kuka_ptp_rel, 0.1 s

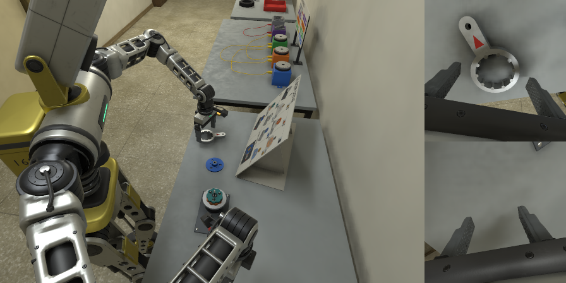R joints 79 72 -91 114 -98 81 -97, 380 -322 132, 0 0 -100, 64 77 0, 70. L joints 85 57 -116 102 -100 61 5, 409 287 37, 0 0 -100, -69 -73 0, 104. Torso joints 478. Base. Camera 293 -525 786, 12 70 -70, 98 -18 0

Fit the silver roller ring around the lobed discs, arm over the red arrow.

L: PTP_REL {A1 -0.76, A2 -0.41, A3 -0.12, A4 -0.62, A5 -0.36, A6 -0.66, A7 0.31}
